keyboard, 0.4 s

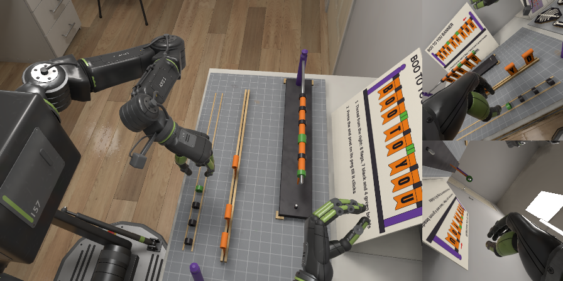R 220 606 257, 91 -12 40, -42 -27 87, 6, tips 15 36 124, 21 58 125, 4 58 125, -13 58 122, -28 60 109. L -86 737 441, 1 100 0, -99 1 16, 17, tips 15 -24 125, 15 -69 125, 6 -44 74, -10 -40 66, -21 -39 59. Base. Camera 844, -6 81 59, 100 7 0

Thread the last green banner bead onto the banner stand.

L> a4 f54 w2
